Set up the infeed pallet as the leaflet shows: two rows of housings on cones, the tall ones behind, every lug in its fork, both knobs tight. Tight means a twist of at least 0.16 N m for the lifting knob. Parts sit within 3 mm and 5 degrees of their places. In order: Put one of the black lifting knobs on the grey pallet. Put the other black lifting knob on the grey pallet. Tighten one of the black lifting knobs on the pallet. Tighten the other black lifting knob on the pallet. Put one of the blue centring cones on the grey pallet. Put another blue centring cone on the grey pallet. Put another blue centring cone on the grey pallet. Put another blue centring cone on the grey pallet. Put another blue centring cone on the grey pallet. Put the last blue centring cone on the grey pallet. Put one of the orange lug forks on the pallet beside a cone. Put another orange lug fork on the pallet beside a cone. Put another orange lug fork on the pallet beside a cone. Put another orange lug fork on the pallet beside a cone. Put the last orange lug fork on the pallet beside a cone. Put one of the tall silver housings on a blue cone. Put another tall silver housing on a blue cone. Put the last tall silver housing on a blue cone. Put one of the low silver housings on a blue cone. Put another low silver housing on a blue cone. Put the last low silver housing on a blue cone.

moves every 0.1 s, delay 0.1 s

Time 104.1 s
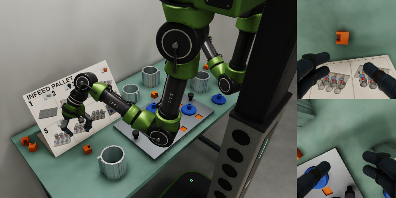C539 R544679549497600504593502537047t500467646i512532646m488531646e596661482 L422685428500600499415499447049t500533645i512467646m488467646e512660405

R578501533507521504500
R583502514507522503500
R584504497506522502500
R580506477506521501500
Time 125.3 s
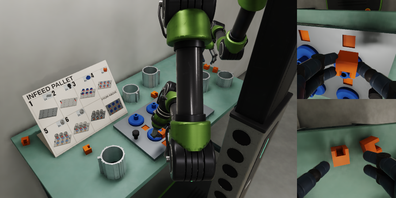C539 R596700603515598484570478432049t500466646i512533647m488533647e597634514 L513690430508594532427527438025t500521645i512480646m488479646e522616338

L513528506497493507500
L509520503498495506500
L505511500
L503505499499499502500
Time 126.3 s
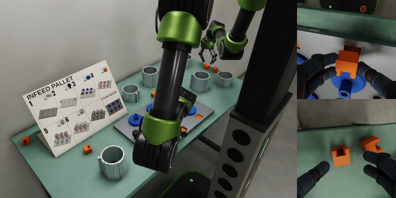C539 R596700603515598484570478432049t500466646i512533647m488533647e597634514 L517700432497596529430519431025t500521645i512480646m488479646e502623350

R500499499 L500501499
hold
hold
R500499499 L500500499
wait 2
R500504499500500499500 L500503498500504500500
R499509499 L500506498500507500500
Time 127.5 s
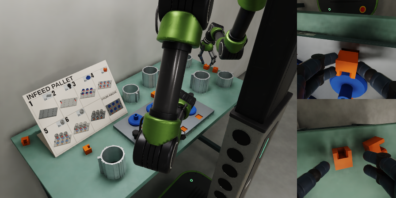C539 R595704603516597484570477432049t500466646i512533647m488533647e597634515 L517703432499596529426519436025t500521645i512480646m488479646e502623349

L500506499
Li500511496m500510497
R500501500
hold
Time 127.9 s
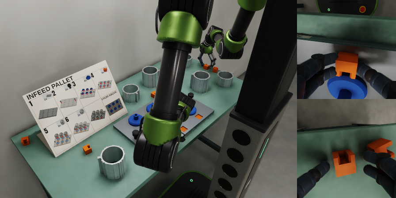C539 R595708603516597484570477432049t500466646i512533647m488533647e597634515 L517705432499596529426519436025t500521645i512479646m488479646e503623350

R500500499
hold
Rt500504500i500496500m500496500 Lt500489496i500509497m500508498
Rt500512500i500488500m500488500 Lt500496499i500503499m500503499
R501500499t500512500i500488500m500488500 L501500499t500501500i500499500m500499500
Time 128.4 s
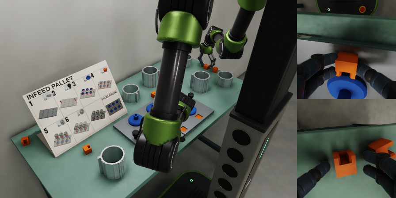C539 R595709603516597484570477432046t500468646i512531647m488531647e597634515 L517705432499596529426519436025t500521645i512479646m488479646e503623350

Rt500513500i500488500m500488500 Lt500502500i500498500m500498500
Rt500503499i500497499m500498499 L501499499t500503500i500497500m500497500
R500500500t500508497i500494498m500495498 L501497499t500504500i500496500m500496500
R500500499t500513494i500490496m500490496 L501494499t500511500i500491500m500491500
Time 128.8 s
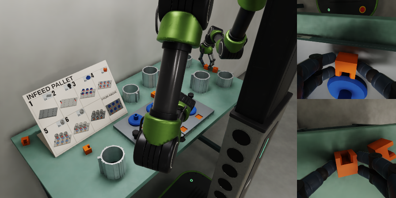C539 R595709603516597484570478432028t500477646i512522647m488522647e597634515 L517705432500596529426519436031t500524645i512476646m488476646e503623350

R500495500t500516494i500488496m500488496 L501487499t500509500
R500488499500499500500i500487496m500487496 L499478499
R500474498500495500500 L494464499499501501500i500497500
R498459494500491501500 L487453499497502501500
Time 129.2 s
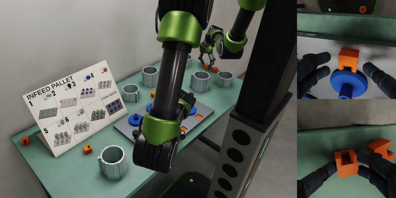C539 R595707603516597484570477432025t500479645i512521646m488522646e597634515 L517701432500596529425519436048t500533645i512468646m488468646e502622349

R493443485501484502500 L479451499496502501500
R487434473501479503500 L473456498496502501500
R478436458501476503500 L468464497496502501500
R471444445500474503500 L465471497497502501500
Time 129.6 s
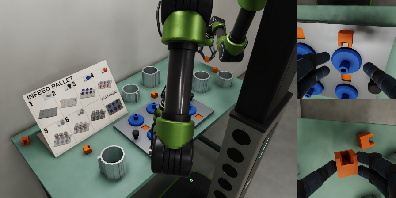C539 R592690599517598489581480445025t500479645i512521646m488521646e596636510 L510686432500597525424516437049t500534645i512467646m488468646e512621344

R465458434500473502500 L462476497497502501500
R461470427500473502500 L460478497497502501500
R459482423500473501500 L457480497496502501500
R458489421500473501500 L453480497496502501500
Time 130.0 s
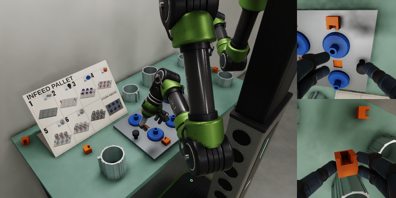C539 R581677579517598495594482470025t500479645i512521646m488521646e595639496 L499678431500598521422514438049t500534645i512467646m488468646e534622346

R458495421500473501500 L448481497495502502500
R457498421500473501500 L442481497495503502500
R457500420499473501500 L437482496495503502500
R457500420499473500500 L433483495494503501500
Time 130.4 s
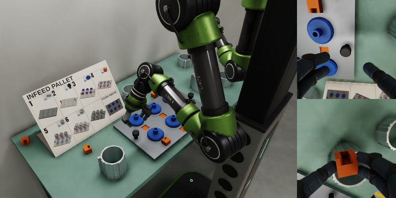C539 R568675555517598501598483499025t500479645i512521646m488521646e597640476 L482673431500599517421510440049t500534645i512467646m488468646e549628363

R458501420500473500500 L431485495494503501500
R458503420500473500500 L430486496494503501500
R458508421500473499500 L429488496494503501500
R459515422500473499500 L429489496494503501500
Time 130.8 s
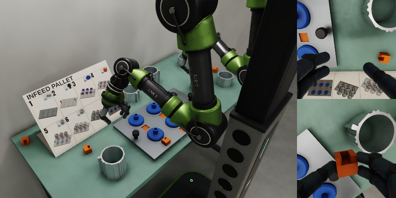C539 R554675530517598507594482527025t500479645i512521646m488521646e608637463 L461668430500599511419507442049t500534645i512467646m488468646e544636384

R462527427500473498500 L430491496494503501500
R466540433500473498500 L431492497494503501500
R473551447500475498500 L435493497494503501500
R482556461499478498500 L442494497495503501500
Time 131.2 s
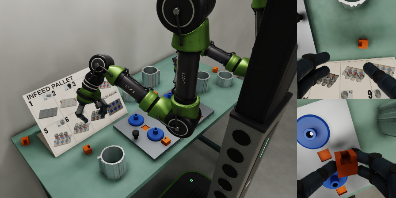C539 R542684508518598513582478553025t500479645i512521646m488521646e620636466 L438665428501600505417503445049t500534645i512467646m488468646e527640398

R490549477499483499500 L455496498496502501500
R495537487499488499500 L469497498
R499522494 L483498499
hold
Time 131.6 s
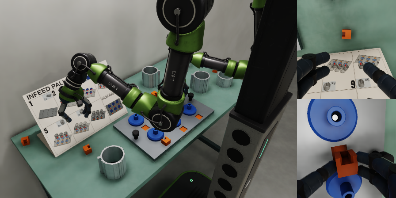C539 R538698501517597516570477567025t500479645i512521646m488521646e621636472 L424664428500600501416501447049t500534645i512467646m488468646e513640404

hold
R501501499500499501500
hold
hold
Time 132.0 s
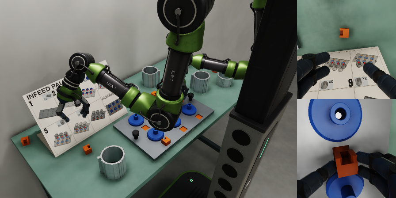C539 R538700500517597516569477569025t500479645i512521646m488521646e621636472 L423664428500600500415500447049t500534645i512467646m488468646e511640405

hold
hold
hold
L502499500
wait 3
R500503500
R499506501
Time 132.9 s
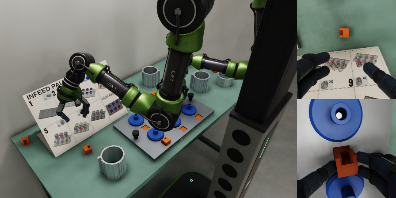C539 R538700500516597516569477569025t500479645i512521646m488521646e621636472 L423664428500600500415500447049t500534645i512467646m488468646e512640405

R499511501
R499513501
R500513500
R501510499
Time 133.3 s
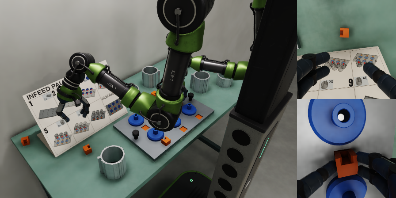C539 R538704501516597516569477569025t500479645i512521646m488521646e621636472 L423664428500600500415500447049t500534645i512467646m488468646e512640405

R501506499
hold
R501501500
hold
hold
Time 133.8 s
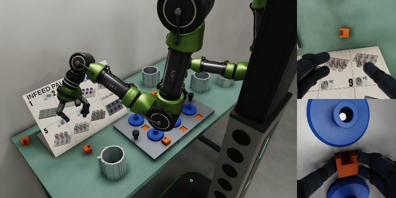C539 R538706501516597516569477569025t500479645i512521646m488521646e620636472 L423664428500600500415500447049t500534645i512467646m488468646e512640405

R501500500t500511497i500490497m500491498 L498500496500501500500
Rt500504499i500497499m500497499 L495500492501501500500
R501499500t500499500i500501500m500501500 L488501484503501500500
Rt500498500i500502500m500502500 L481503476505501500500
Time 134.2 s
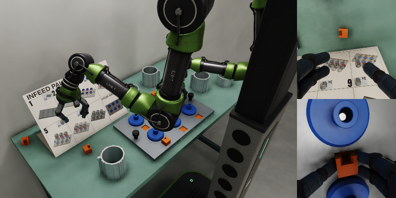C539 R538705501516597516569477569026t500478645i512522646m488522646e620636472 L422664427500600501415500447049t500534645i512467646m488468646e511640405

R501497500t500497500i500503500m500503500 L473504469506502500500
R501492499t500496500i500504500m500504500 L467505465507502500500
R501482500500499500500t500490500i500509500m500509500 L463505463507502501500
R501470503499495499500 L461506464507502501500
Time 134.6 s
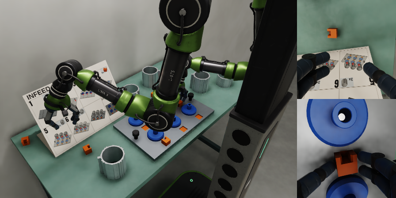C539 R538704501516597516569477569034t500474645i512526647m488526646e620636472 L413666418501600508414505449049t500534645i512467646m488468646e508639404

R501456517496484498500 L458506467508502501500
R502446534495474499500 L456506471508502501500
R505446552499470505500 L453507476508502501500
R509452565505471512500 L451508482507502501500
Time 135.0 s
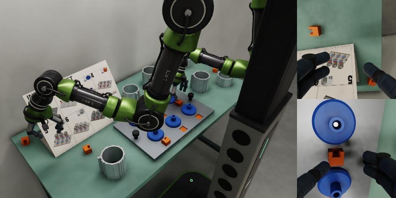C539 R538691507514598515556480580049t500467645i512532647m488533646e617637471 L399668408501599516413509452049t500534645i512467646m488468646e498637403

R515461572514474517500 L449508491508502501500
R520467576522474518500 L450507499508502501500
R525472576530471513500 L451507509508502502500
R529476575536466505500 L454508517508502502500
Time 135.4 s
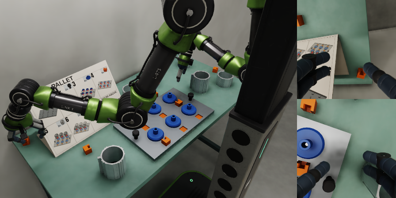C539 R541678530490595530534475591049t500466645i512533647m488533646e610638467 L383671405501597525412513455049t500534645i512467646m488468646e484633400

R532480571539461493500 L456508526508502502500
R534484565539456482500 L459508532508502501500
R535487559534454472500 L463508537507502501500
R536489553528453464500 L467508540507502501500
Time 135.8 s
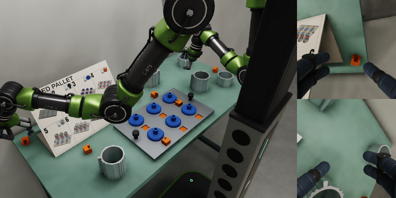C539 R550672552475578558494439579049t500466645i512533647m488533646e608637463 L369674413501594533411516458049t500534645i512467646m488468646e472626401

R538489550520454457500 L470508543508502502500
R541490548512454453500 L473508543508502502500
R547490549503456451500 L477508540507502502500
R554490550494459450500 L482507535506501501500
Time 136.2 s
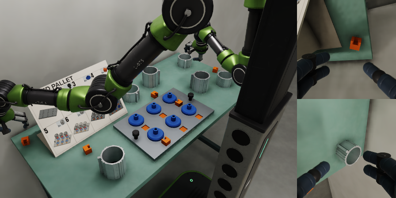C539 R561668569477575562433441546049t500466645i512533647m488533646e604639468 L359677426501591541409518462049t500534645i512467646m488468646e461619404

R562490551485464454500 L487505527505501501500
R569490550476470460500 L492502518
R575491547470476470500 L497500510
R579492543466481480500
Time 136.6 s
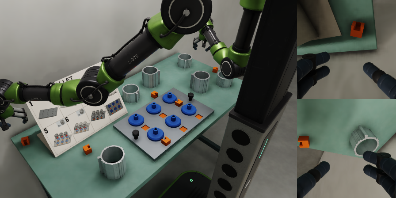C539 R580666584495590543403486518049t500466645i512533647m488533646e595640483 L354679435501589545409520464049t500534645i512467646m488468646e455613407

R577493537467485489500
R571495530470488496500
R556496521478490500500
R541497514486492501500
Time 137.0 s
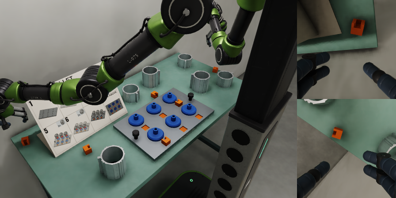C539 R603665595501600509400501503049t500466645i512533647m488533646e593637506 L354679436501589545409519464049t500534645i512467646m488468646e454612408

R524498507493494501500
hold
hold
hold
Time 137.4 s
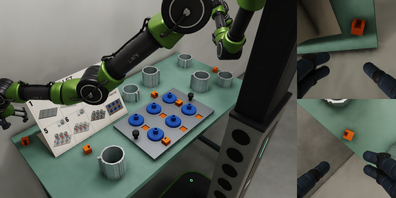C539 R610664597500600500400500496049t500466645i512533647m488533646e595634514 L354679436501589545409519464049t500534645i512467646m488468646e454612408

hold
L501499500
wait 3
R502500500
hold
hold
R501500499
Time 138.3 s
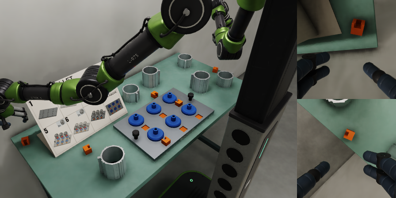C539 R611664597500600500400500496049t500466645i512533647m488533646e595634514 L354679436501589545409519464049t500534645i512467646m488468646e454612408

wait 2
R501502499 L501501499
R501507500e499507502 L501507499e499507500
R501516500e499516502 L501516499e499516500
R501526500e499524501 L501525499e499523500
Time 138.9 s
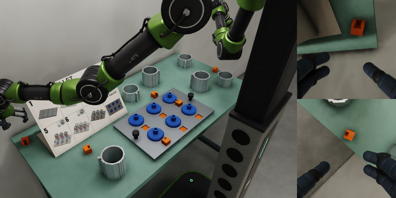C539 R611665597500600500400500496049t500466645i512533647m488533646e595635514 L354680436501589545409519464049t500534645i512467646m488468646e454612408

R501533499e499528500 L501532500e498525501
R501533499e499528500 L501532500e498526501
R501531499e499528500 L501530500e498526501
R501527500500500500500e499528501 L501527499e499527500
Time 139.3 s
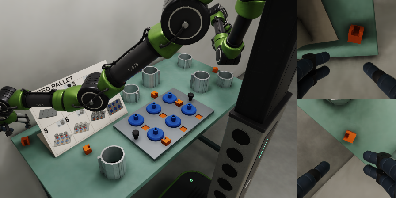C539 R611674597500600500400500496049t500466645i512533647m488533646e595643514 L354689436501589545409519464049t500534645i512467646m488468646e454620408

R501527500e499528502 L501527499e499527500
R501524500e499528503 L501524499e500528500
R501518499e499523503 L501517500e500525500
hold
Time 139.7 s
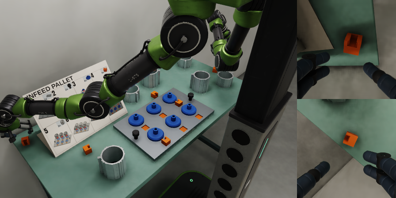C539 R611683597500600500400500496049t500466645i512533647m488533646e595652514 L354698435501589545409519464049t500534645i512467646m488468646e454629408

R501503499
hold
hold
L502505498
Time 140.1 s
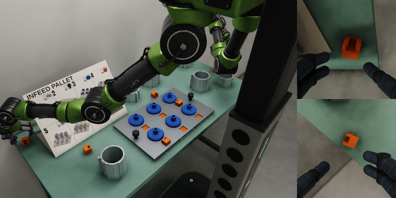C539 R611685597500600500400500496049t500466645i512533647m488533646e595656514 L354700436501589545409519464049t500534645i512467646m488468646e454633408

L502510498501499501500
L502516498
L501520499
L501519499
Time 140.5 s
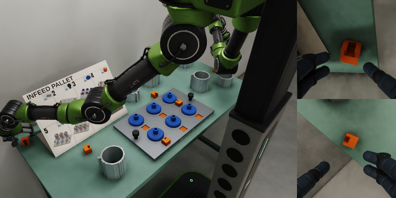C539 R611685597500600500400500496049t500466645i512533647m488533646e595656514 L354704435500589546409519463049t500534645i512467646m488468646e455633407

L501515499
L501509499
L501504499
hold
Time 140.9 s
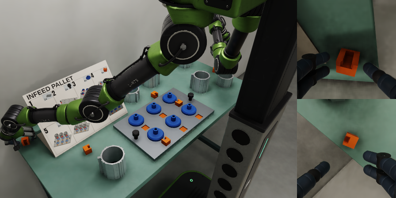C539 R611685597500600500400500496049t500466645i512533647m488533646e595656514 L354709435500589546409519463049t500534645i512467646m488468646e453632407

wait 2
L501500500t500492500i500508500m500507500
Lt500489500i500512500m500511500
L501500500t500489500i500512500m500511500
Lt500489500i500511500m500511500
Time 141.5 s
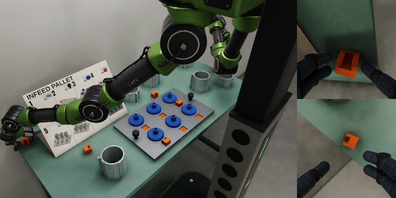C539 R611685597500600500400500496049t500466645i512533647m488533646e595656514 L354709435500589546409519463038t500528645i512473646m488473646e453632407

Lt500498500i500501500m500501500
Lt500494498i500504499m500504499
L501500499t500488495i500508497m500509497
Lt500485494i500511496m500511496
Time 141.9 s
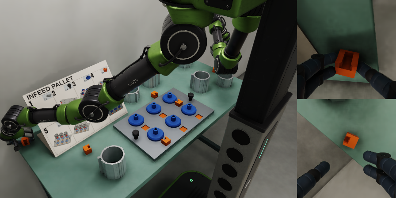C539 R611685597500600500400500496049t500466645i512533647m488533646e595656514 L354709435500589546409519463027t500522645i512479647m488477646e453632408

Lt500485495i500513496m500513496
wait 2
R501498500 L501497500
R500494500e499494501 L501493500e498492501
R500487500e499487501 L501486500e498485501
